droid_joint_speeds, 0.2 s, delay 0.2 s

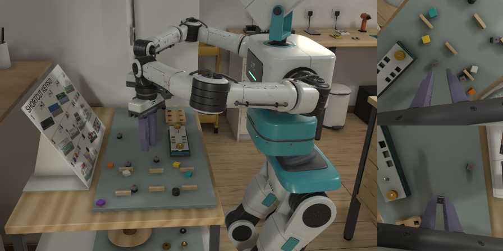R joints 102 32 -101 90 -80 86 -11, 503 -151 73, 1 0 -100, 92 -39 1, 15. L joints 100 23 -97 87 -80 88 -152, 489 87 77, -1 0 -100, 58 81 -1, 31. Torso joints 329. Base. Camera 460 1183 653, -8 -90 -42, -100 8 1

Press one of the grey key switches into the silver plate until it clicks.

[0.00, -0.33, 0.13, 0.39, 0.02, -0.04, 0.08, 0.93, -0.11, -0.13, -0.02, -0.59, -0.01, -0.02, -0.01, 0.76, 0.000, 0.000, 0.000, 0.00]
